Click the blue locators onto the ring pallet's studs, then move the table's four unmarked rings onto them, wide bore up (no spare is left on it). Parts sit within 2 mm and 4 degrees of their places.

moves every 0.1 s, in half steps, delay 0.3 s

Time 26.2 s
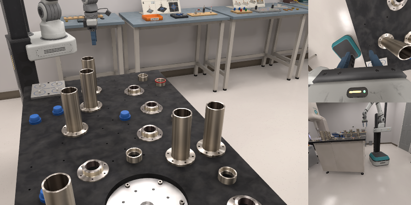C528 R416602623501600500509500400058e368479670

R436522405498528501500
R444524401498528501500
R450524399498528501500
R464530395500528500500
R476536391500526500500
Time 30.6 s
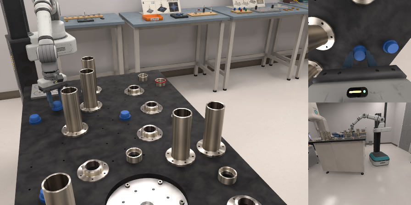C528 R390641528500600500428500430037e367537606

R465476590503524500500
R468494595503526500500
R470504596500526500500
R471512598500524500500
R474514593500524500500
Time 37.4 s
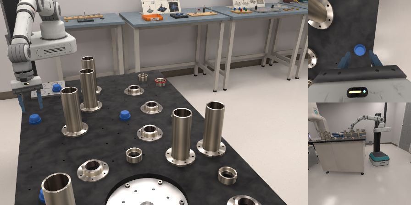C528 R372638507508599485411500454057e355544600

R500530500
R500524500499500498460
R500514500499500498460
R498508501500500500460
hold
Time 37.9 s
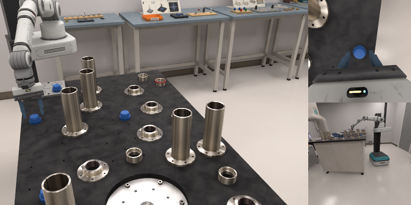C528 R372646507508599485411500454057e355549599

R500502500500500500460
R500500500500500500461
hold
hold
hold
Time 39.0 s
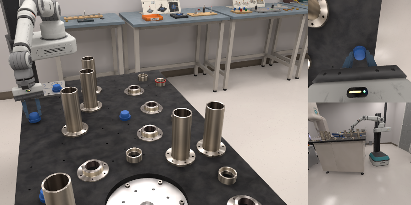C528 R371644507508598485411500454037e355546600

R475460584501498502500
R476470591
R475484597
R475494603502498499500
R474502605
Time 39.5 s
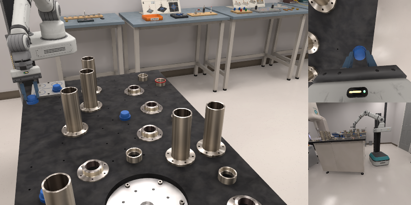C528 R366631524508598484412500453037e352522610

R474508605500498500500
R475512603501498502500
R475516600
R478520587
R482520571500498500500
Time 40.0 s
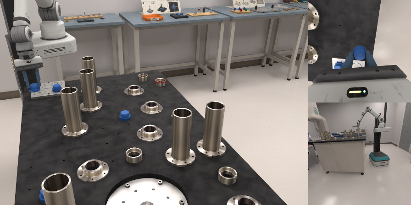C528 R359630550509598484413500451037e348504622

R488520548
R491516530
R497512515
R498506507
hold
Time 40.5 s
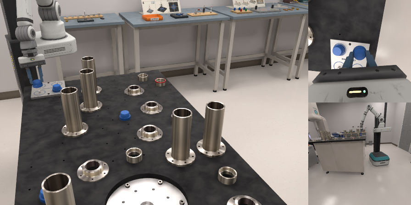C528 R354635570509598484413500450037e346498628

hold
hold
R503510500
R503522500
R503528500
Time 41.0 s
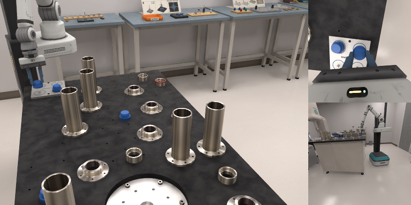C528 R354637572508598485413500450037e345498627

R500526500
R500524500
R500524500
R501524502
R501524502
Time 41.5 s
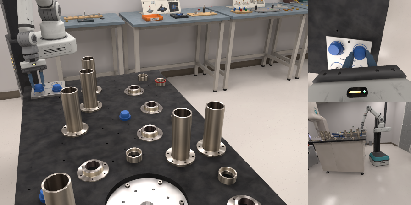C528 R354642572508598485413500450037e346502624

R501528502
R501536502
hold
R501536502
hold
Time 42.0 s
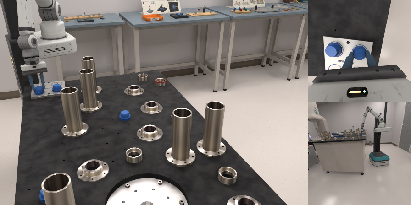C528 R354645572509598484413500450037e346504621

hold
R501518502
R501502502
R501496502
R501494502
R500492500
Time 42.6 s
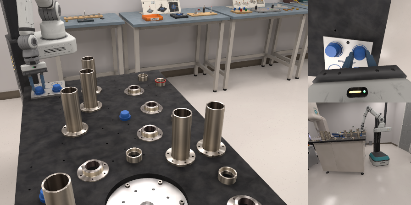C528 R354645572509598484413500450037e346504622

hold
hold
R500492500500500500521
hold
hold
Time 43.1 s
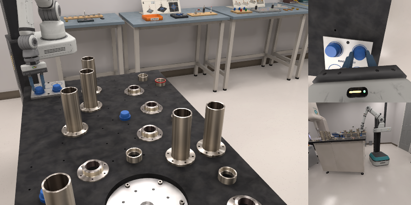C528 R354645572508598485413500450037e346504622

hold
hold
R501502502
R501490504
R499468506
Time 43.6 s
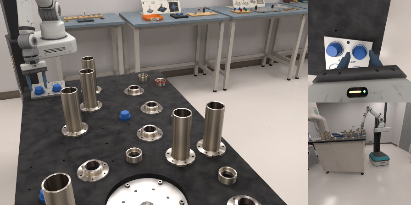C528 R354644571508598485413500450058e346503622

R496448524501504502500
R492440550503508500500
R489442576504512502500
R485444587504516502500
R483446591505516503500
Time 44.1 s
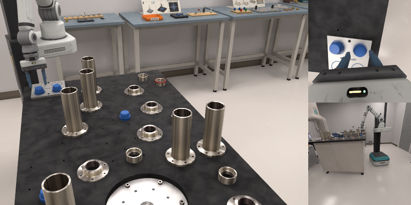C528 R354639573508599485413500451058e346499627

R482450592507518502500
R482462586507516502500
R483480578507514502500
R486498560507512502500
R490510542504510502500
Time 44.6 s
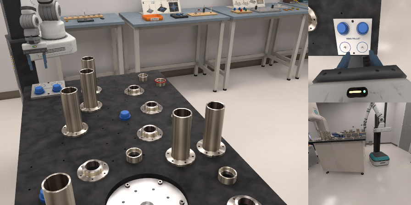C528 R350624595505599488407500463058e344485646

R493512523503506500500
hold
R500502503
hold
hold
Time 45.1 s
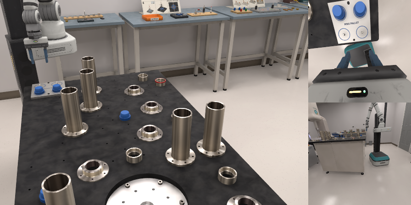C528 R347623609502600491404500472058e343481653

B499500501
B497500504
B493500510
B489500517
B485500525
B481499532
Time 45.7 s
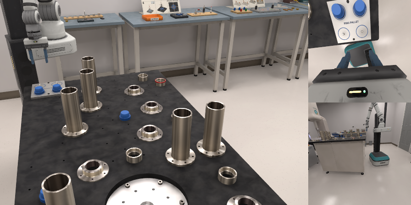C528 R346624609502600492404500472058e343481653

B477498537
R500500500 B472498543
B469497548
B466496554
B463495558
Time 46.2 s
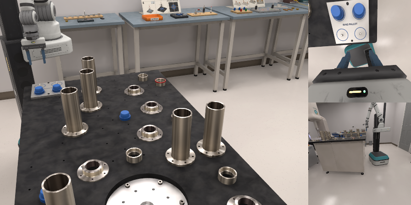C528 R344624606503600492406500466058e338481649

B459494560
R500500497 B456493562
B454493566
B452491568
B450489568
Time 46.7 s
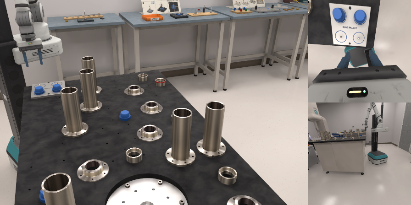C528 R342624599504600492412500452058e329481641

B448488568
B447487571
R501500502 B444484571
B442483571
B442483574
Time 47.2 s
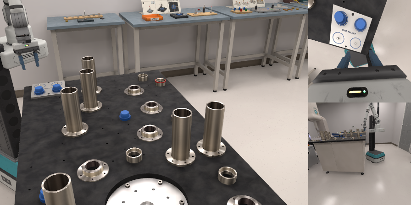C528 R341624590506600494425500434058e319481629

B442481574
B440477570
B442478571
B444478570
B443474563
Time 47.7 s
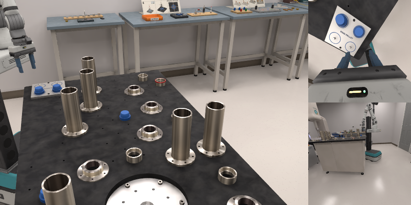C528 R341623581508600495444500417058e311481611

B446473563
B450474565
B451470556
B452467551
B456468555
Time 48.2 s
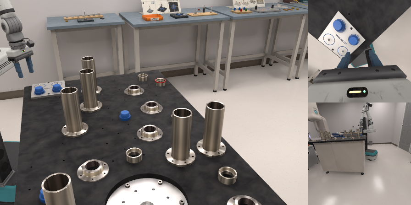C528 R345624568508600498467500406058e307481591

B459466553
B460462545
B465463545
B469462543
R495498504 B471459531
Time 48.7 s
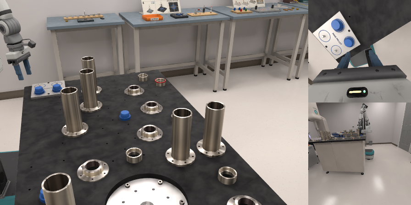C528 R347623560509600499487500401058e306481573

B476458528
B481458525
B484456516
B487455508
B491455504
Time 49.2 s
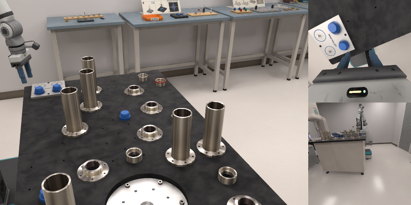C528 R353624552508600501502500400058e309481561

B493454497
B496453490
R503500497
hold
hold
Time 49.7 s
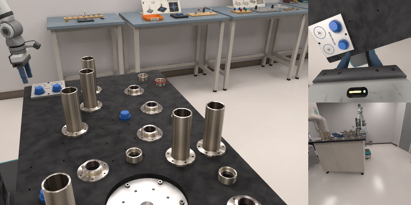C528 R353624552509600501510500400058e310481556

hold
hold
B500500500
B498500499
B494500499
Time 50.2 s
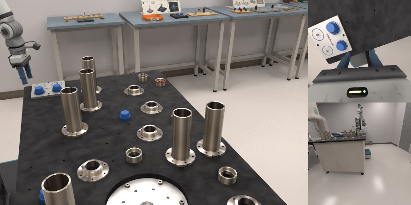C528 R354624550509600501507500400058e310481556

B489500496
B485500497
B482500497
B478500497
B474500498
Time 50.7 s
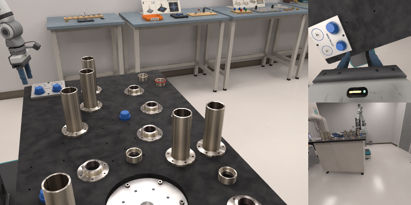C528 R354624548509600501507500400058e310481554

B470500498
B467500499
B464500499
B461500500
B458500500
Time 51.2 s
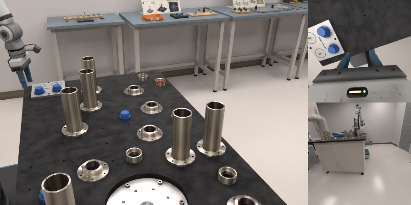C528 R359624537509600501507500400058e315481543

B455500500
B452500501
B450500501
B449500501
B447499501
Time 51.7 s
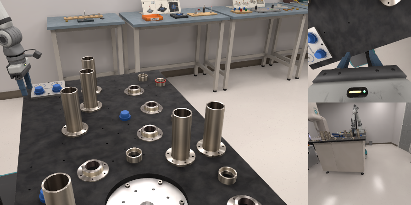C528 R366624519509600501508500400058e322481524

B446499501
B445499500
B445499499
B444499499
B445499499
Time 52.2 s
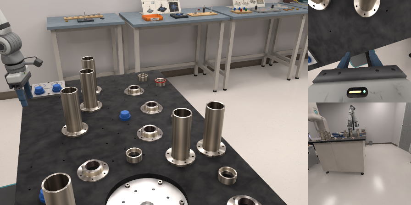C528 R375624495509600501509500400058e331481500

B445499498
B446499497
B447499497
B448499497
B450499497
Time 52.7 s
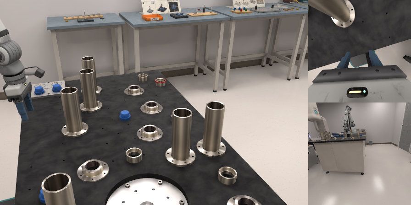C528 R385624470509600501510500400058e341481474

B452499496
B455499496
B457499496
B460499496
B463500496
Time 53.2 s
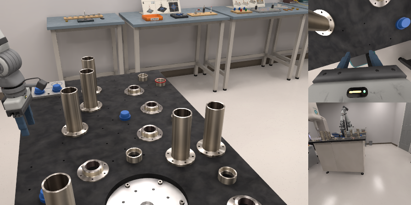C528 R395624446509600501511500401058e351481450

B467500495
B470500495
B474500496
B478500496
B482500496
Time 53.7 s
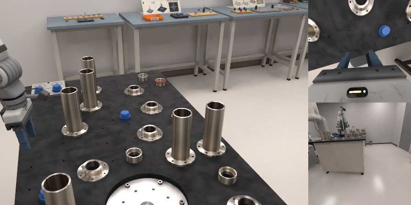C528 R403624428509600501511500401058e359481432

B486500497
B490500497
B494500497
hold
hold
